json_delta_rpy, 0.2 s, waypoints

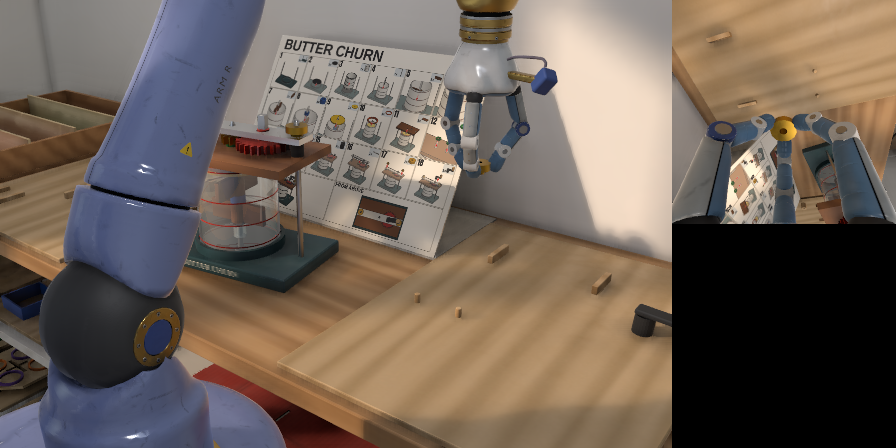R 557 -52 182, 1 0 -100, -73 68 -1, 23, tips 0 -20 146, 17 10 146, -16 10 146. Base. Camera -228 -477 475, 71 59 -39, 64 -77 -1

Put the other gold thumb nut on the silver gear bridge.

{"arm": {"position": {"x": -10.8, "y": 39.7, "z": 25.7}, "rotation": {"roll": 0.2, "pitch": 0.5, "yaw": 4.5}, "grip": 0.06, "thumb": {"thumb_x": 0.0, "thumb_y": 10.3, "thumb_z": -4.4}, "index": {"index_x": -11.3, "index_y": -8.5, "index_z": -6.0}, "middle": {"middle_x": 11.4, "middle_y": -7.2, "middle_z": -5.9}}}
